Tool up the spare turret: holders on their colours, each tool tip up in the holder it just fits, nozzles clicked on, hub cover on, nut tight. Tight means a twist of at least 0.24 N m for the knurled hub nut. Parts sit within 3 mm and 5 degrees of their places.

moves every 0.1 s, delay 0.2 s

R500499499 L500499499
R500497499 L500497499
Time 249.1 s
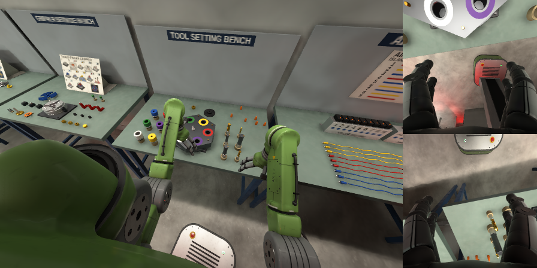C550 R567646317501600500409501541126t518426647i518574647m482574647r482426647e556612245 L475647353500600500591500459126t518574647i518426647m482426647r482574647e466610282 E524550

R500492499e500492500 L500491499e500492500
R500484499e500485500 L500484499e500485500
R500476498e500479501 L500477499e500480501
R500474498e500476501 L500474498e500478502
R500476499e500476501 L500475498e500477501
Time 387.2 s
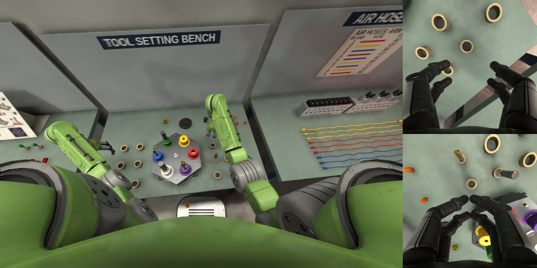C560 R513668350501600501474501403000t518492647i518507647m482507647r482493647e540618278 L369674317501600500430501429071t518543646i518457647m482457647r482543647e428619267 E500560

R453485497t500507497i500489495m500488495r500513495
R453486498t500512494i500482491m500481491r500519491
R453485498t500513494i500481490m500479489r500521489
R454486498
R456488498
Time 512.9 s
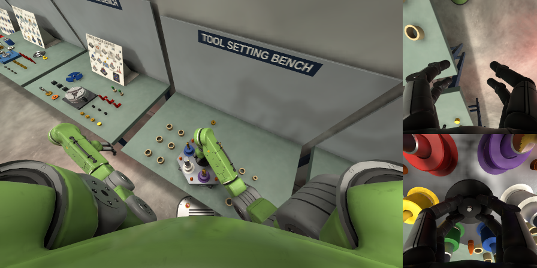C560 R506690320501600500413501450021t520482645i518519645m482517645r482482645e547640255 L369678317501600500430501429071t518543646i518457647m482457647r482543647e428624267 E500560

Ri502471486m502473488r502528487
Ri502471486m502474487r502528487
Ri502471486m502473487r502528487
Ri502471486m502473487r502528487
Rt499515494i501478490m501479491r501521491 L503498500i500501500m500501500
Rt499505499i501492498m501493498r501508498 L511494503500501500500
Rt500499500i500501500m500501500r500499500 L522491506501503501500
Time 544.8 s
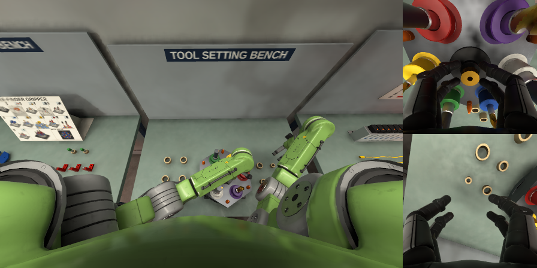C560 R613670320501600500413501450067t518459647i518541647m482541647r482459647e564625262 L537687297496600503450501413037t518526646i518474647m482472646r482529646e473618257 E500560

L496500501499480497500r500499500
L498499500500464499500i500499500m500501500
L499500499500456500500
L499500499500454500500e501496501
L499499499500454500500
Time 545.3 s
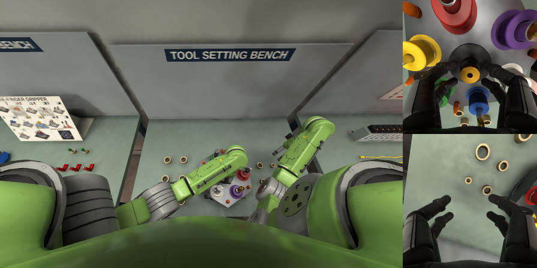C560 R613670320501600500413501450067t518459647i518541647m482541647r482459647e565625262 L535687297500600501494501400044t518530646i518470647m482469646r482531647e470617256 E500560

L499499499500455500500
L499499499500455500500
L499499499500454500500
L499500499500454500500
L499500499500458500500e500497500
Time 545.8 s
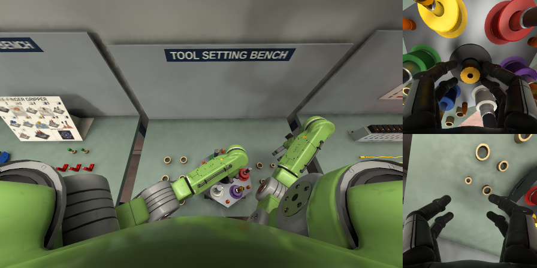C560 R613670320501600500413501450067t518459647i518541647m482541647r482459647e565625262 L535687296500600500566500425044t518530646i518470647m482469646r482531647e471615257 E500560

L499499499501474500500
L499499499501491500500
hold
L499500499
hold
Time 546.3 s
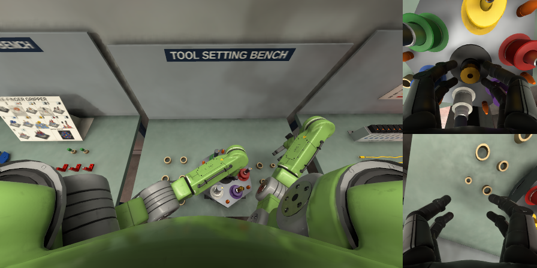C560 R613670320501600500413501450067t518459647i518541647m482541647r482459647e565625262 L535687295499600501594501466044t518530646i518470647m482469646r482531647e471613257 E500560

hold
L499499499500501500500t500495500i500506500m500505500r500494500
L499499499500502500500t500489500i500511500m500511500r500489500
L499499499500502500500t500488500i500512500m500512500r500488500
L499500499500503500500t500488500i500512500m500512500r500488500
L499500499500506500500t500490500i500511500m500512500r500488500
L499499499500512500500t500497499i500506498m500505499r500494498
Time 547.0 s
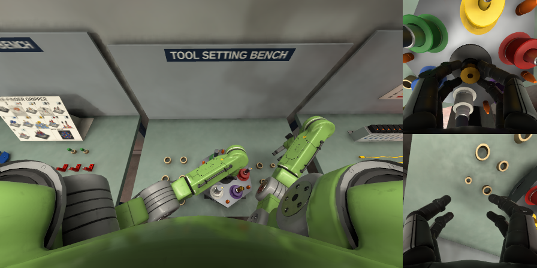C560 R613670320501600500413501450067t518459647i518541647m482541647r482459647e565625262 L535687295499600500593501463024t518519646i518480647m482479646r482521647e471613257 E500560

L499499499500528500500t500490495i500516492m500515493r500483492
L499500499500544500500t500482490i500527485m500526485r500472484
L499499499500550499500t500478488i500530482m500530482r500469481
L499498499500551499500t499480489r500470482
L499497499500551500500t498483491m500528485
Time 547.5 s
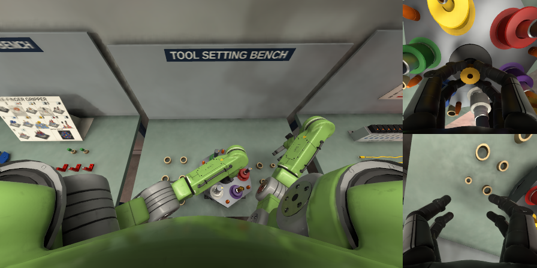C560 R613670320501600500413501450067t518459647i518541647m482541647r482459647e565625261 L535687296499600500563501422008t520512645i518488645m482487645r482514645e471615257 E500560

L499497499500552500500i500528484r500471484
L499497499500552500500
L499497499500551500500
L499497499500551500500
L498497499500552499500
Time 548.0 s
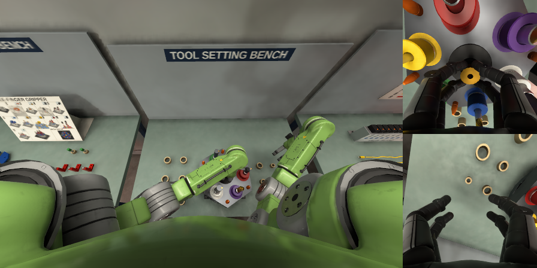C560 R613670320501600500413501450067t518459647i518541647m482541647r482459647e564625261 L535688297500600500463500407006t520510644i518488645m482487644r482513645e470618256 E500560

L498497499500552499500
L498497499500551500500
L499497499500551500500
L499497499500551500500
L499497500500551500500
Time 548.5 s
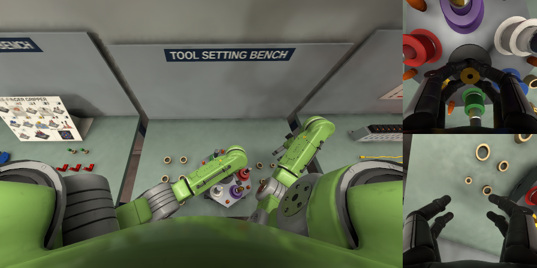C560 R613670320501600500413501450067t518459647i518541647m482541647r482459647e564625261 L536688297500600500405500470006t520510644i518488645m482487645r482513645e469621256 E500560

L499497500500552500500
L499497500500552500500
L498497500500551500500
L498497500500551500500
L499496500500551500500
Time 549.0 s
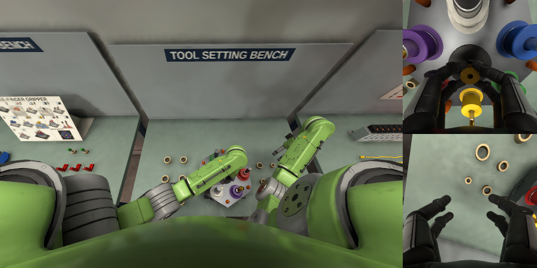C560 R613670320501600500413501450067t518459647i518541647m482541647r482459647e564625262 L538688297500600499421501562006t520510644i518488645m482487645r482513645e470623256 E500560

L499496500500552500500
L499496500500552500500
L499496500501551500500
L499496500501551500500
L499497500500551500500
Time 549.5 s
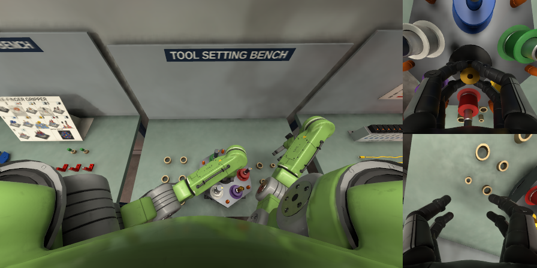C560 R613670320501600500413501450067t518459647i518541647m482541647r482459647e564625262 L537688295500600499516501599005t520510644i518488645m482487645r482513645e470627256 E500560

L499497500500551500500
L499496500500551500500
L500496500500552500500
L500496499500552499500
L499496499501548499500
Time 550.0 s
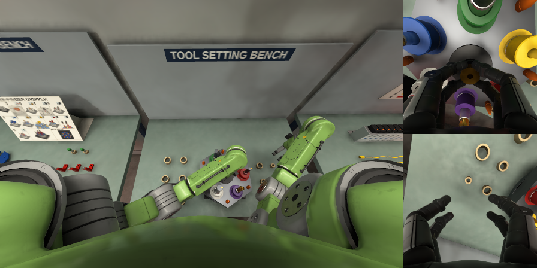C560 R613670320501600500413501450067t518459647i518541647m482541647r482459647e564625262 L536688295499600499586501551005t520510644i518488645m482487645r482513645e470629256 E500560

L499496499501529500500
L500496499500510500500
hold
Le500507500
hold
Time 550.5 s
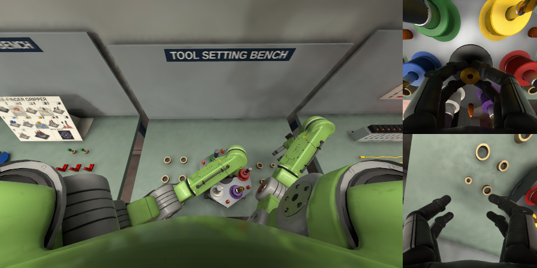C560 R613670320501600500413501450067t518459647i518541647m482541647r482459647e564625261 L535688295499600500600501498005t520510644i518489645m482487645r482514645e470631256 E500560

hold
L499499499
hold
hold
hold
L499498499t499484491
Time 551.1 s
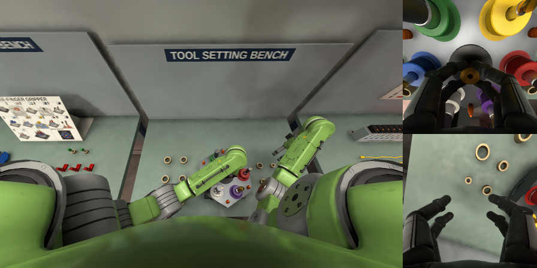C560 R613670320501600500413501450067t518459647i518541647m482541647r482459647e565625262 L535688295499600500600501498005t520510644i518489645m482487645r482514645e470632257 E500560

L500497499500499500500t499489494i500521489m500521489r500477488
L500496499500498500500t499502499i500504497m500505497r500494496
L500497499500497499500t499514502i500489501m500490501r500509501
L500497499501493499500t499516503i500485502m500487502r500512502
L499497498501485500500t499516503i500484502m500486502r500514502
L498500498500470501500t499506501i500491501m500492501r500509501
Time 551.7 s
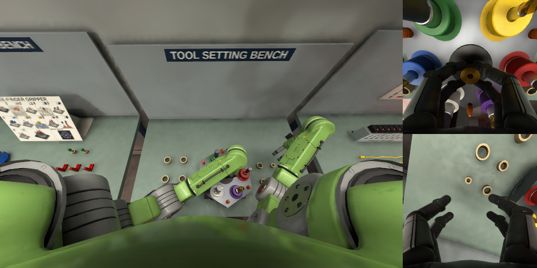C560 R613670320501600500413501450067t518459647i518541647m482541647r482459647e565625261 L536687295500600500600500502017t519517645i518484645m482482645r482517645e470631256 E500560

L498500499499456500500t499501500i500497500m500498500r500503500
L498500499500450500500i500501500r500499500
L499500499500449500500t500499500
L499500499500449500500t500499500m500501500
L499500499500448500500
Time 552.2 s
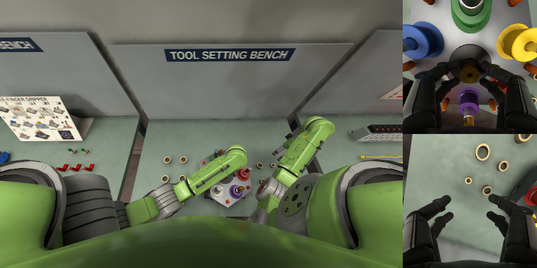C560 R613670320501600500413501450067t518459647i518541647m482541647r482459647e565625262 L536687295499600500575501567038t518527646i518473646m482473646r482527647e470629256 E500560

L499499499500448500500
L499499499500448500500
L499499499500449500500
L499500499500449500500
L498500499500448500500
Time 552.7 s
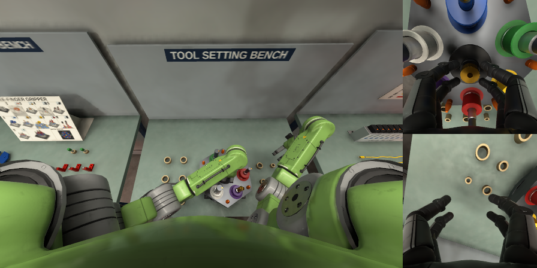C560 R613670320501600500413501450067t518459647i518541647m482541647r482459647e565625262 L538687295500600499486501599036t518526646i518474646m482474646r482526647e470626256 E500560

L499499500500448500500
L499499500500449500500
L499499499500449500500
L499499499500448500500e500497500
L499500499500449500500
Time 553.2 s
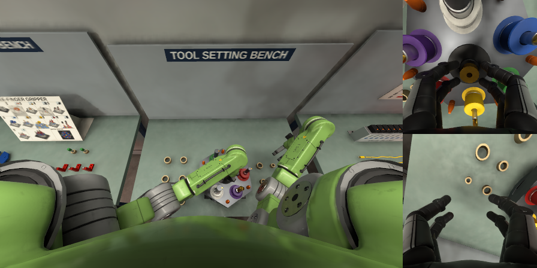C560 R613670320501600500413501450067t518459647i518541647m482541647r482459647e565625262 L537687297500600499410500544036t518526646i518474646m482474646r482526647e470622256 E500560

L499499499500449500500
L499499499500448500500
L499499499501448500500
L500500499501449500500
L499500499500449500500
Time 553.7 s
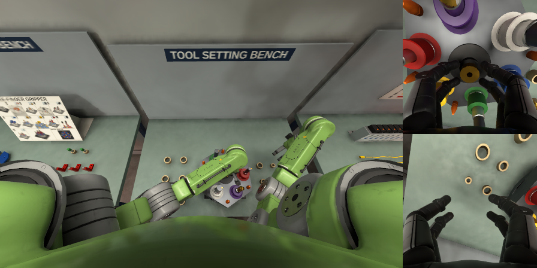C560 R613670320501600500413501450067t518459647i518541647m482541647r482459647e565625262 L536687298500600500413500450036t518526646i518474646m482474646r482526647e470619256 E500560

L499500499500448500500
L499499499500448500500
L499499499500449499500
L499499499500449500500e500496500
L499500499500448500500
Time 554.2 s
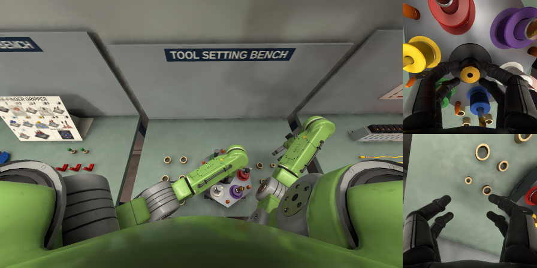C560 R613670320501600500413501450067t518459647i518541647m482541647r482459647e565625262 L535687297500600500493500400036t518526646i518474646m482474646r482526647e470615257 E500560

L500499499501448500500
L499499499501449500500
L499499499500449500500
L499500499500452500500
L499499499500470500500
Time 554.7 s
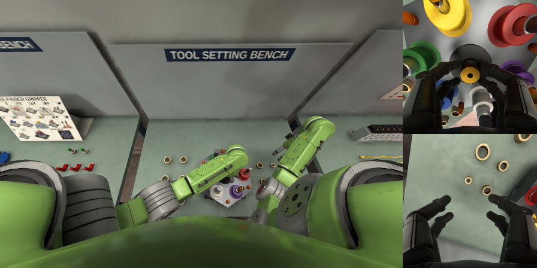C560 R613670320501600500413501450067t518459647i518541647m482541647r482459647e565625262 L535687296500600500579501439036t518526646i518474646m482474646r482526647e471612257 E500560

hold
hold
L499500499
Lt500497500i500502500m500502500r500497500
L499500499500501500500t500492500i500508500m500508500r500491500
L499499499500503500500t500488500i500512500m500512500r500488500
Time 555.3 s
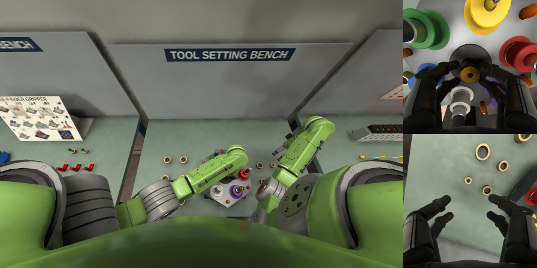C560 R613670320501600500413501450067t518459647i518541647m482541647r482459647e565625262 L535687295499600500596500471036t518526646i518474646m482474646r482526647e471611257 E500560

L499499500500507500500t500488500i500512500m500512500r500488500
L499499500501514500500t500498499i500503499m500503499r500496499
L498500499501529500500t500491496i500513494m500514494r500484493
Re500499500 L498500499500544500500t500483491i500525487m500526486r500472485e498509499
L499499499500550500500t500478488i500531482m500531482r500467480
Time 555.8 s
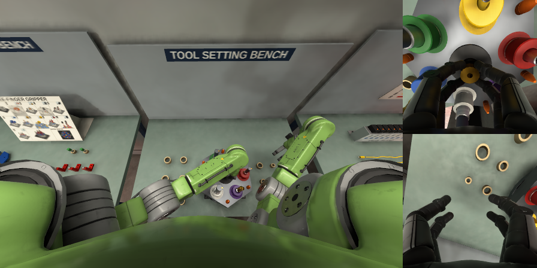C560 R613670320501600500413501450067t518459647i518541647m482541647r482459647e565625262 L535687295499600500592501460014t518515647i518485647m482484647r482517648e471611257 E500560

L499498499500551499500t499480489i500528484m500529484r500469482
L499498499500552499500
L499498499500552500500
L499498499500552500500
L499498499500552500500
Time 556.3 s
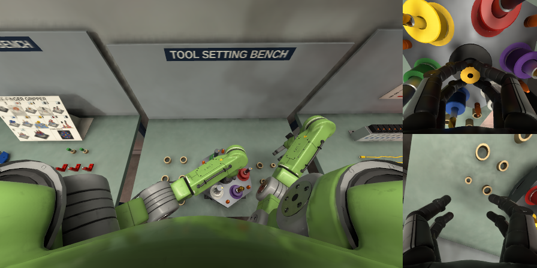C560 R613669320501600500413501450067t518459647i518541647m482541647r482459647e564624261 L535687297500600501515501401008t520512644i518488644m482488644r482513645e470615256 E500560

L499498499500552500500
L499498499500552500500
L498498499499552500500
L498498499500551500500
L498497499500551500500
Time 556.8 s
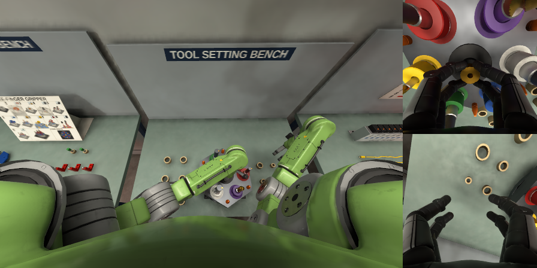C560 R613669320501600500413501450067t518459647i518541647m482541647r482459647e564624261 L536687298501600501433501426008t520512644i518488644m482488644r482513645e470618256 E500560

L498497499500552500500
L498497499500552501500
L498497499500552501500
L498497499500551500500
L498497499500551500500
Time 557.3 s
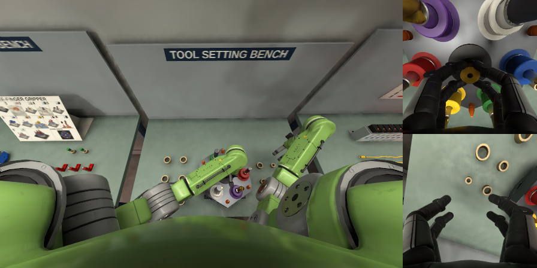C560 R613669320501600500413501450067t518459647i518541647m482541647r482459647e564624261 L537687297501600500401501514008t520511644i518487645m482488645r482513645e469621256 E500560

L498497499500552500500
L498497499500552500500
L498497499501552500500
L499497499501551500500
L499496500501552501500
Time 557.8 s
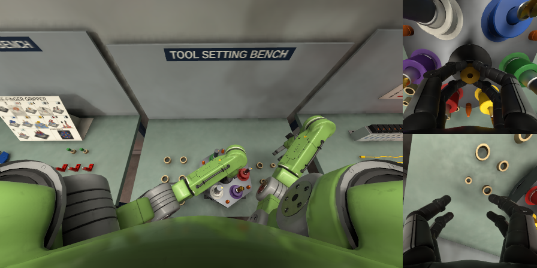C560 R613669320501600500413501450067t518459647i518541647m482541647r482459647e564624261 L537687295501600499465501594008t520511644i518487645m482488645r482513645e469624256 E500560

L499496500501552500500
L499496500500552500500
L499496500500551500500
L499496500501551500500
L499496500501551499500
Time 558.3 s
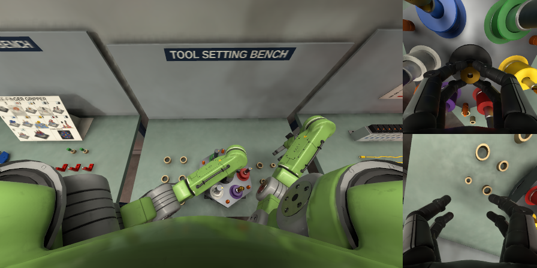C560 R613669320501600500413501450067t518459647i518541647m482541647r482459647e564624261 L537687295500600499550501586008t520511644i518488645m482488645r482513645e470627256 E500560

L499496500500552499500
L499496500501548500500
L500496500501530500500
hold
hold
